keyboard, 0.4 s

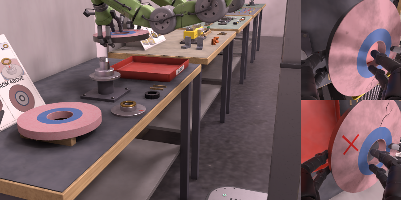R -103 222 1644, -19 85 -49, -31 -53 -79, 80, tips 19 -48 147, 18 48 147, -18 48 147, -18 -48 147. L -165 225 1492, 19 85 49, 30 -53 79, 80, tips 18 48 147, 18 -48 146, -18 -48 147, -18 48 147. Base. Camera 439, -1 33 95, 100 2 0

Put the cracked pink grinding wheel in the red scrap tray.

R> s1 x15 thumb -1 0 -1 L> s1 x15 B 1 -8 0.1
